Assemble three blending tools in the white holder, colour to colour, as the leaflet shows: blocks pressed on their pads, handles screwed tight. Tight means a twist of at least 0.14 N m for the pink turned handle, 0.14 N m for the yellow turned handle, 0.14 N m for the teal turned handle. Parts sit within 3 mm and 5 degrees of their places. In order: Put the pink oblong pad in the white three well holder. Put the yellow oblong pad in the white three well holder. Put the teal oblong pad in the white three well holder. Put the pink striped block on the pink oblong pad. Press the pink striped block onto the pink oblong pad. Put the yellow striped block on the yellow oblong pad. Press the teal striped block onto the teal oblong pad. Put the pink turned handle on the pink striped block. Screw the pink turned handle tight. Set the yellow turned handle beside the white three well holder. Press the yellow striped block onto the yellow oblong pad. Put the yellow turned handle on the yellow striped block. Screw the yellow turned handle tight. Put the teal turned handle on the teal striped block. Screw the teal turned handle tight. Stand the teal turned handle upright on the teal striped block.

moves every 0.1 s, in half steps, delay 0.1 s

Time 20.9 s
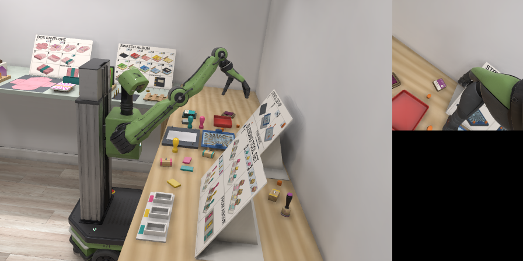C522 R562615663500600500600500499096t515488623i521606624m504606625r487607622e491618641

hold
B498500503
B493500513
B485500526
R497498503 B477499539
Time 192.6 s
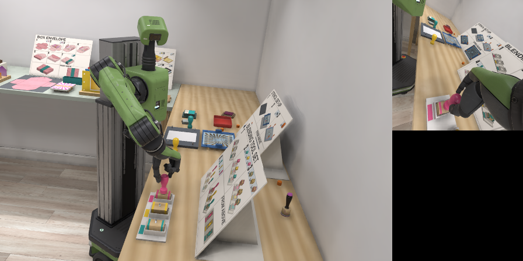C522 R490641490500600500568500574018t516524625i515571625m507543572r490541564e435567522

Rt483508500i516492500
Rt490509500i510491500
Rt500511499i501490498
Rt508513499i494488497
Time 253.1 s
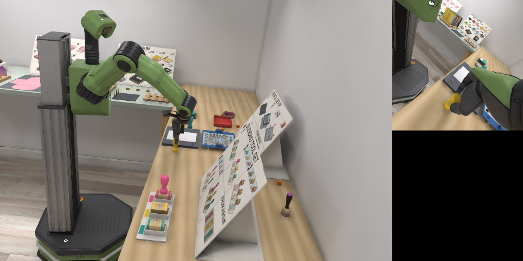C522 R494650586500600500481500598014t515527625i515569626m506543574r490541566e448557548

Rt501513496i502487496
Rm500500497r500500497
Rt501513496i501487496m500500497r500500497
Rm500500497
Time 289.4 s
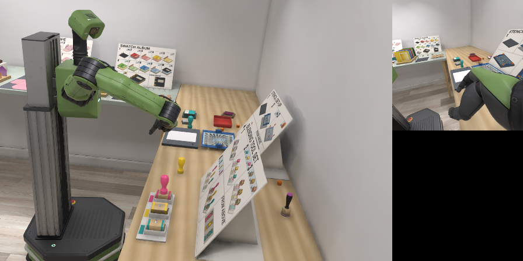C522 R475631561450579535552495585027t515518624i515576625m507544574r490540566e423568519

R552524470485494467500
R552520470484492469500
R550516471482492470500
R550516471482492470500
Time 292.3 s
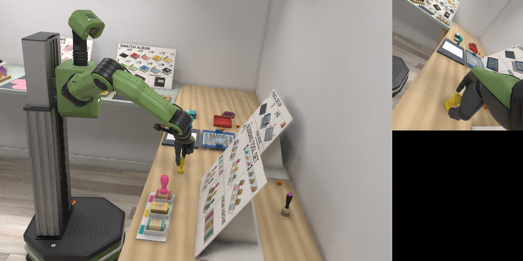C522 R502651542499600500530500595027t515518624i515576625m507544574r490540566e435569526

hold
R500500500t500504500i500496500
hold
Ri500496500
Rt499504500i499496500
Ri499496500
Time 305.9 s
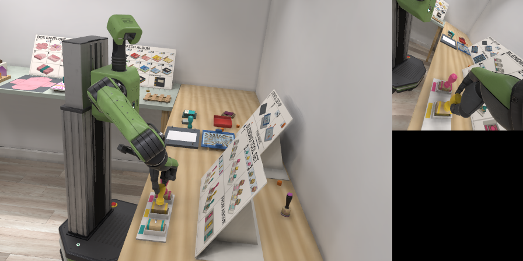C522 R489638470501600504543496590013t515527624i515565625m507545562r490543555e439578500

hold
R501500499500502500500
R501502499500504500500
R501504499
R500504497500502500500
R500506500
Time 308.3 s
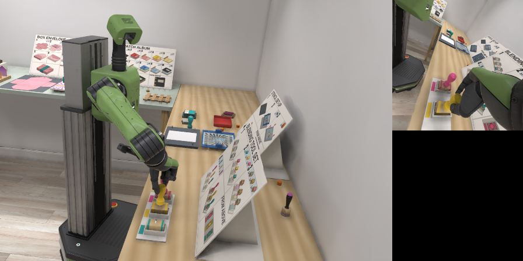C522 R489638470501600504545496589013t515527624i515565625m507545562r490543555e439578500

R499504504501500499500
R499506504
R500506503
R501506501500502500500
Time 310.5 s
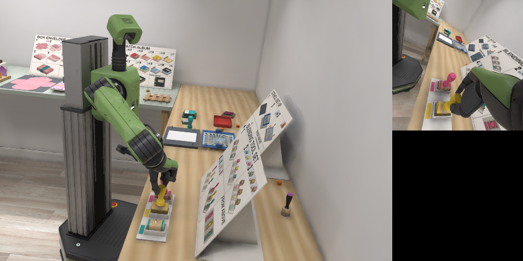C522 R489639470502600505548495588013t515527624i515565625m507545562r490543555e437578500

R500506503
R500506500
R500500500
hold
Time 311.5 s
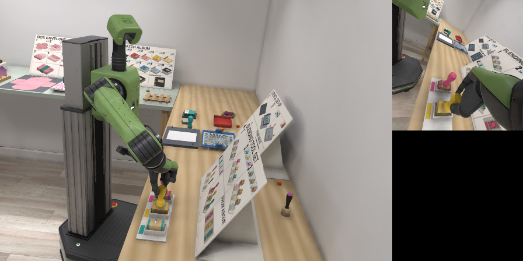C522 R489640470502600505548495588013t515527624i515565625m507545562r490543555e437579500

R501490501
hold
hold
hold
R500486500
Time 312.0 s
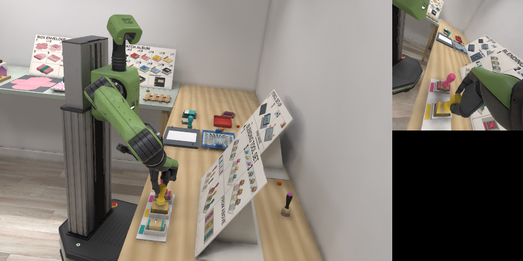C522 R489639470502600505548495588013t515527624i515565625m507545562r490543555e437578500

R503472500500502500500
R511456500497504500500
R518452499493504498500
R523454500493504498500
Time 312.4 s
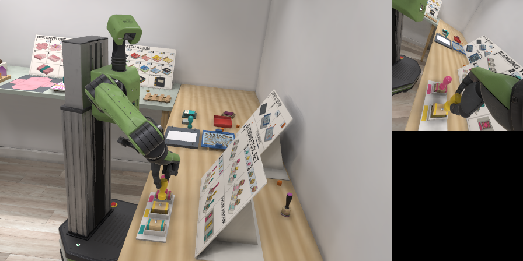C522 R490632470502600504549496587013t515527624i515565625m507545562r490543555e438576501

R521464502494504497500
R513480502
R504494501499502499500
hold
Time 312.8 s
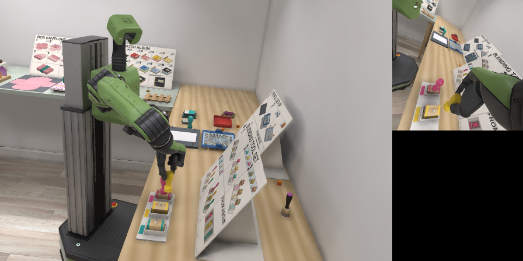C522 R494626470504600500552498586013t515527624i515565625m507545562r490543555e439573503

hold
B500500501
B497500510
R500500500 B491500526
R503500503 B484499543
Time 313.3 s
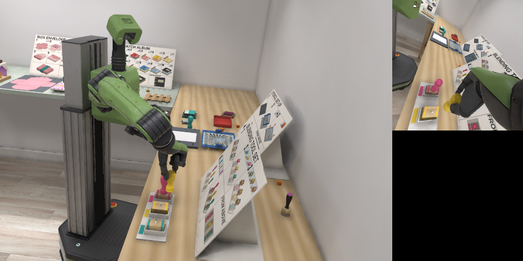C522 R496626472504600500550498587013t516527624i515565625m507545562r490543555e440573503

B480499553
B478499558
R499498501 B478499557
R500500500 B480499551
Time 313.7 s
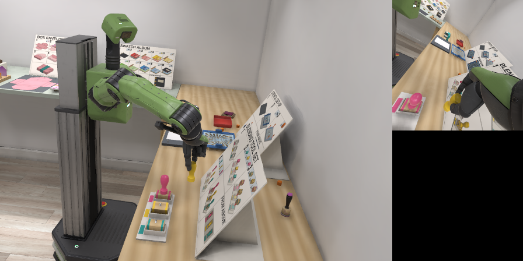C522 R513626490504600501534498594013t516527624i515565625m507545562r490543555e451573510

B485500539
B492500523
R500500497
R499500496
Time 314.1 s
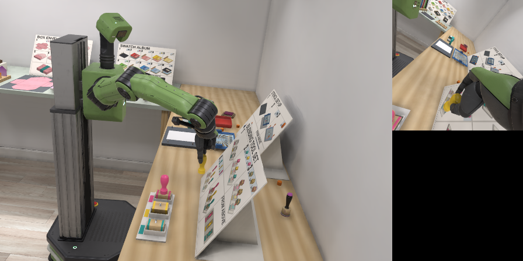C522 R520626502504600501525498597013t516527624i515565625m507545562r490543555e457572517

hold
Rt500512497
hold
hold
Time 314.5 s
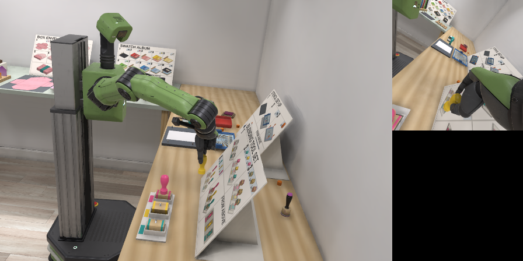C522 R520626502504600501525498597013t515527624i515565625m507545562r490543555e458573517

hold
hold
hold
R493510487501504501500
R485522473501508501500
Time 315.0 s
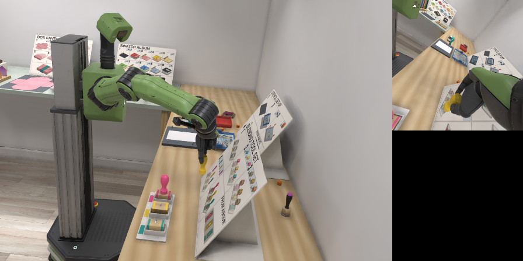C522 R520626502504600501525498597013t515527624i515565625m507545562r490543555e458573517

R473536454504512501500
R464544446506514503500
R460544447504514504500
R463538455504512504500
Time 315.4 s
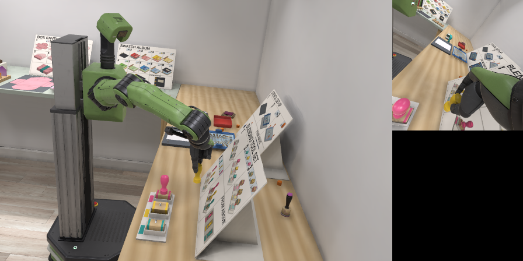C522 R515633494503600504532496595013t515527624i515565625m507545562r490543555e456579513

R472528468503510503500
R481520480501506501500
R490510490
hold
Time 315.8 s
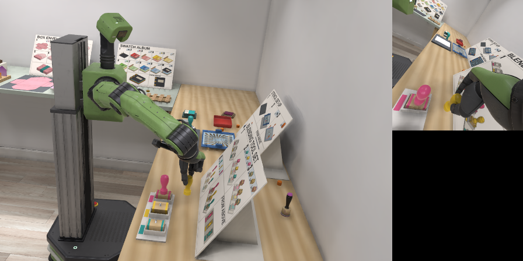C522 R509639486501600506539494592013t515527624i515565625m507545562r490543555e453584510

hold
hold
R500512503
R496524504500496500500
R496532504
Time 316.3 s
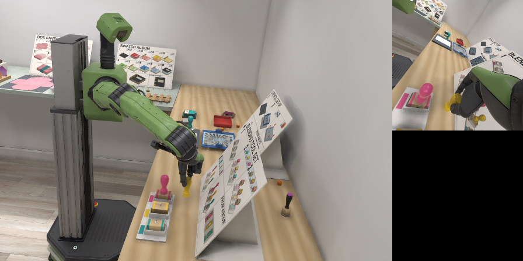C522 R508640486501600506539494592013t515527624i515565625m507545562r490543555e453585510

R497532506
R499528504
R499522501500502500500
R499512501
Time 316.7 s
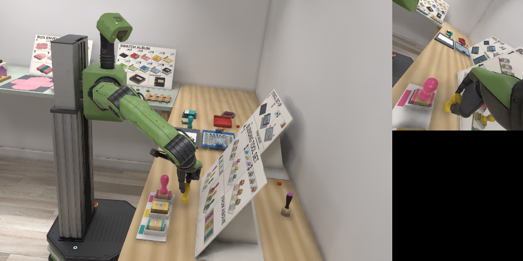C522 R508647487501600506537494593013t515527624i515565625m507545562r490543555e452586509

hold
hold
hold
R500500500500502500500t502512497
R500504500
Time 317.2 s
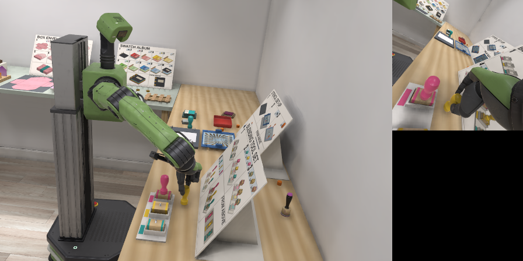C522 R507649487501600506539494592013t515527624i515565625m507545562r490543555e452587508

R500506500
R501508501499502501500
R501508501
R500506500500502500500
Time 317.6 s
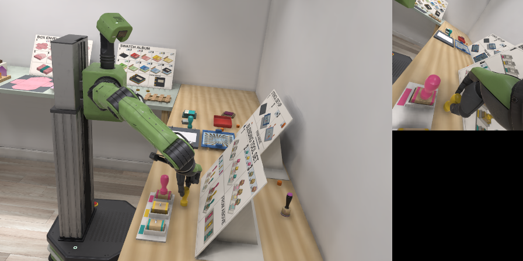C522 R508650487500600506540494592013t516527624i515565625m507545562r490543555e452587508

R500506500
R499506501500502500500
R499506501
R500500500500500500500
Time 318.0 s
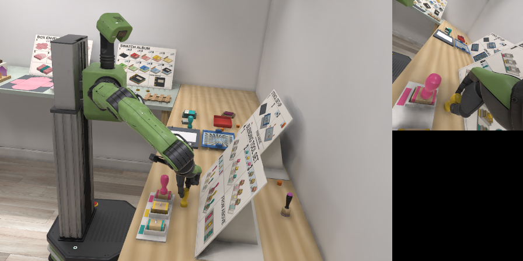C522 R507651487500600506541494591013t516527624i515565625m507545562r490543555e452588508

hold
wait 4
R500498500t500510498i501490497
Rt500504499i500496499
Rt500499500i500501500
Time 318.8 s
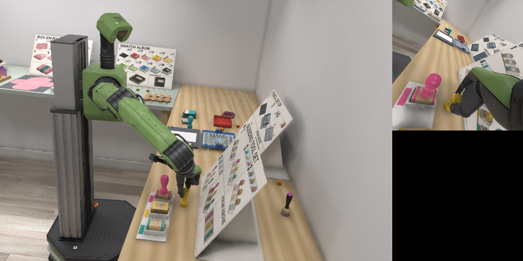C522 R507651487500600506541494591013t516526624i515565625m507545562r490543555e452588508

Rt500498500i500502500
R501498501t500497500i500503500
R501496501t500496500i500504500
R500490500t500493500i500508500m500499505r500498504
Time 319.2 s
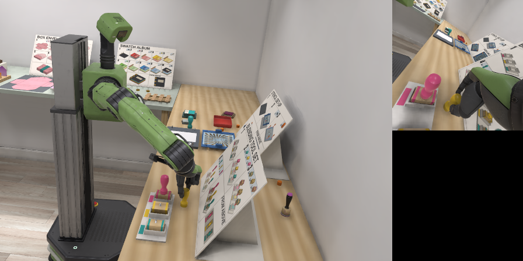C522 R508651487500600506540494591018t515523624i515569625m507545562r490543555e452587508

R501484499t500495500m500498507r500499505
R503474497m500498508r500499506
R503468497m499500506r500499506
R501466499m499501505r500499505
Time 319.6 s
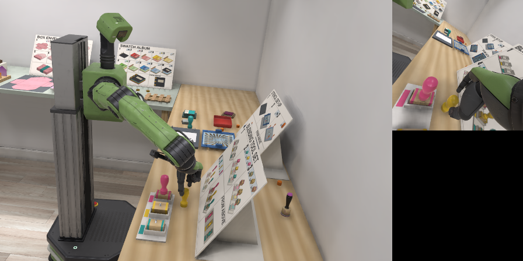C522 R508647486500600506541494591025t515519624i515575625m507543570r490542561e452587509

R501470499r500499504
R501478499m500500502
R501486499
hold
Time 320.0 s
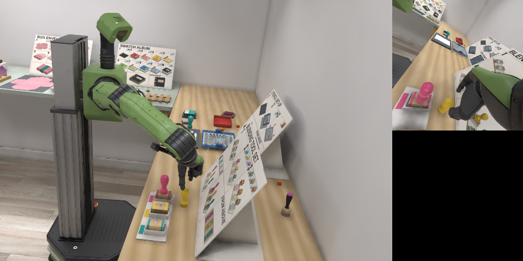C522 R508641486500600506541494591026t515518624i515576625m506543574r490541566e453585509

hold
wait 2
R500486500
R500472500
R513460496496502493500
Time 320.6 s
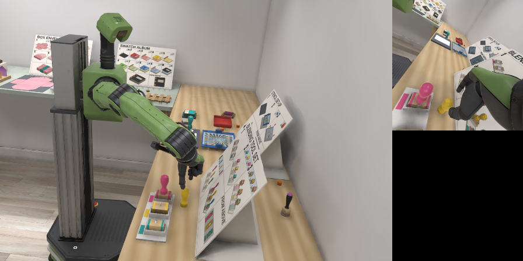C522 R508640486500600506541494591026t515518624i515576625m506543574r490540566e453585510

R526454492492504486500
R538450485486506477500
R547446477482508473500
R549444475481510471500
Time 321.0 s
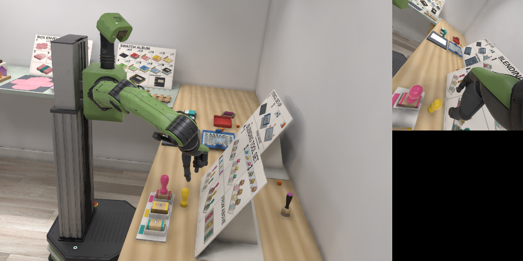C522 R514631484510600501542495590026t515518624i515576625m506543574r490540566e453581511

R544444477482510473500
R533454482486508477500
R523466486490504484500
R511484492495502491500
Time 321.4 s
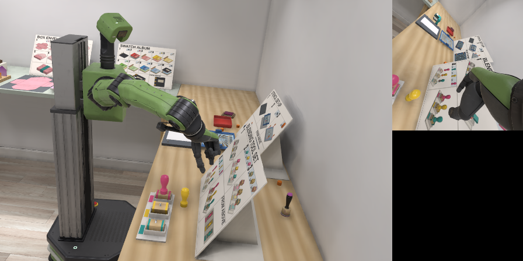C522 R524619478529595487548497588026t515518624i515576625m506543574r490540566e451576512

hold
R500500500
hold
B500500499
B496500490
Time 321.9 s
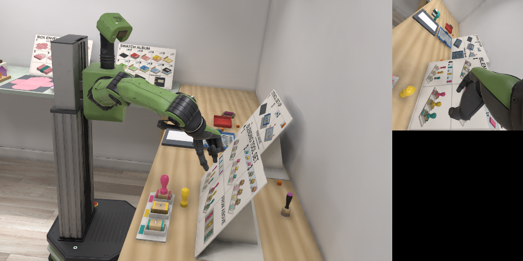C522 R525618478531594485548498588026t515518624i515576625m506543574r490540566e451576512

B490500473
R494498497 B484501455
B479501441
R493498498 B477501436
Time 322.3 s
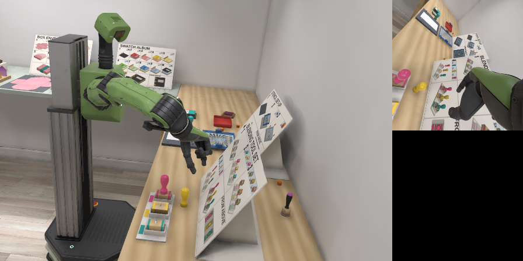C522 R511618469530594483554498584026t515518624i515576625m506543574r490541566e440576508

B477501437
B480501445
B485501459
R504500501 B492500478
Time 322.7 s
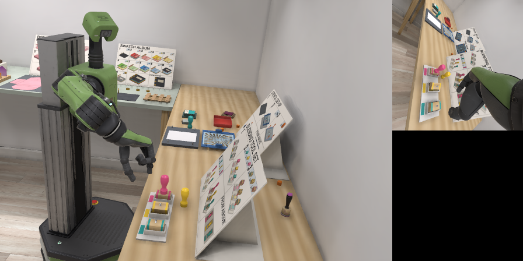C522 R471618452527594478568497573026t515518624i515576625m506543574r490541566e409576503

hold
R511502503
hold
hold
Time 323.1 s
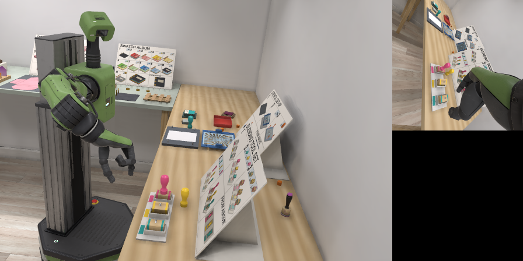C522 R463618449526594477571498570026t515518624i515576625m506543574r490541566e402576503

hold
hold
hold
Rt500499500i500502500m500500501
